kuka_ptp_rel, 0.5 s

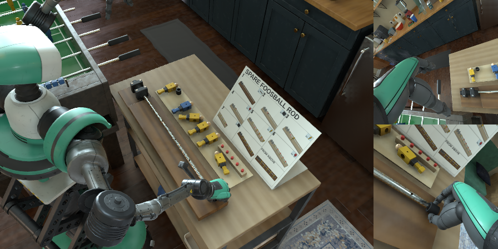R joints 68 125 -97 122 55 -22 46, 288 -549 829, 0 0 -100, 92 -38 0, 10, tips 15 29 124, 15 64 126, 7 44 64, -10 41 57, -21 41 51. L joints 113 21 -53 86 65 -115 53, 509 65 1270, 0 0 -100, -100 0 0, 96, tips 15 12 123, 21 -106 124, 4 -106 125, -13 -107 122, -28 -104 102. Torso joints 233. Base. Camera -204 -790 1890, 51 39 -77, 60 -80 0

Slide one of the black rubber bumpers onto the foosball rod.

R: PTP_REL {A1 1.43, A2 -0.32, A3 -0.48, A4 1.41, A5 -2.39, A6 -1.89, A7 2.31}
R: GRIP(0.0)
R: SET_middle({middle_x 0.1, middle_y 1.0, middle_z -0.6})
R: SET_ring({ring_x 0.4, ring_y 1.5, ring_z -1.1})
